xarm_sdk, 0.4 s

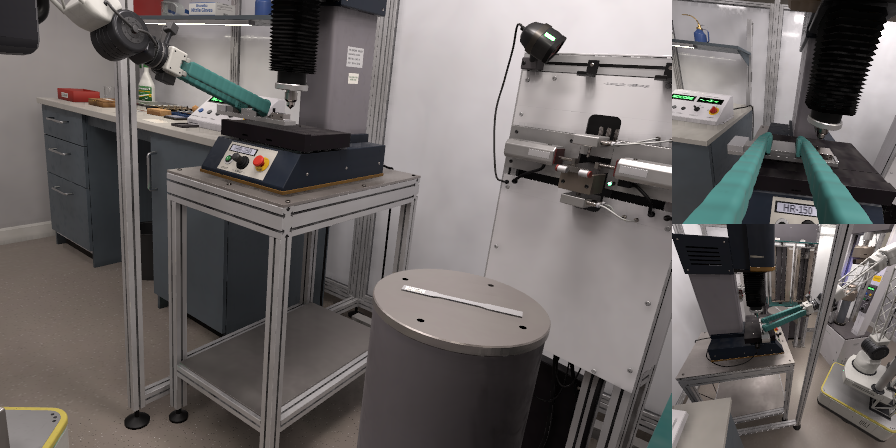R 723 583 1046, 64 69 -35, 73 -68 0, 61. Camera 830 -883 1151, 11 95 -29, 99 -8 8
arm.set_servo_cartesian([723.0, 582.9, 1046.0, -179.9, -69.7, 46.9])
arm.set_gripper_position(273)

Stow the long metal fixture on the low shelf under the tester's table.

arm.set_servo_cartesian([679.3, 527.2, 1049.6, -180.1, -70.7, 46.2])
arm.set_gripper_position(202)
